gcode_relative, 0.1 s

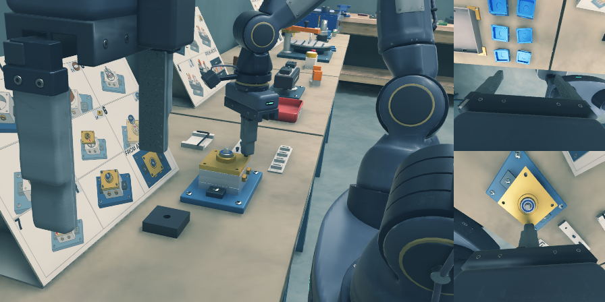R 339 -204 80, -2 -2 -100, 76 -65 0, 0. L 301 385 284, 0 0 -100, 0 -100 0, 110. Base. Camera 167 624 402, 23 -90 -36, -96 -27 7

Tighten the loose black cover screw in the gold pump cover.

T1 G91 G1 X-0.1 Y0.4 Z0.0 A0.1 B0.4 C-10.0 S0.3
T2 G91 G1 X-0.1 Y0.3 Z-0.1
